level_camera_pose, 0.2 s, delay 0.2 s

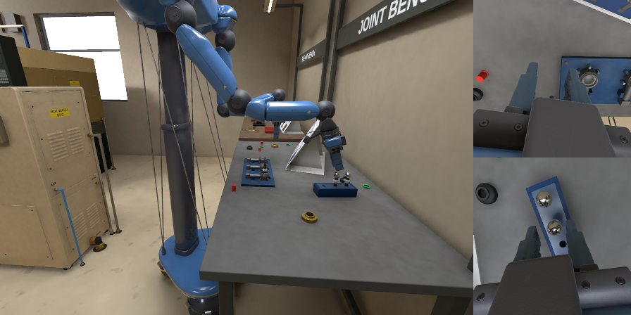R 399 298 808, 33 94 -6, -17 0 -99, 36. L 232 276 1242, 0 100 0, -24 0 -97, 38. Base. Camera 424, 0 31 95, 100 0 0
R600575452533594494483500401036 L558569561500600500476500403038 B500500500

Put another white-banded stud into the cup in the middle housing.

R600575452534594494483500401036
